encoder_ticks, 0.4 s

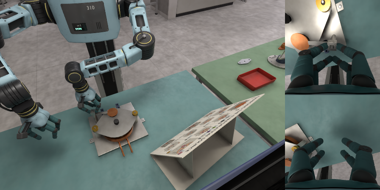R joints 97 23 -115 64 106 -73 131, 586 -159 1008, 0 0 -100, -5 -100 -1, 44, tips 18 -30 131, 19 30 131, -19 30 131, -19 -30 131. L joints 73 11 -90 85 -108 90 -17, 441 -10 959, 0 8 -100, -5 -100 -8, 16, tips 18 15 130, 19 -17 131, -19 -5 127, -19 6 127. Torso joints 804. Base. Camera 955 197 1555, -69 5 -72, 11 99 -3
3148,2305,743,2777,3250,1221,3536,44,18,-30,131,19,30,131,-19,30,131,-19,-30,131,2875,2171,1029,3019,818,3071,1850,16,18,15,130,19,-17,131,-19,-5,127,-19,6,127,804,0,0,2048

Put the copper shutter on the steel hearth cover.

3148,2304,744,2776,3250,1221,3536,44,18,-30,131,19,30,131,-19,30,131,-19,-30,130,2883,2175,1034,3029,824,3081,1853,24,18,20,130,19,-22,131,-19,-10,127,-19,10,127,804,0,0,2048
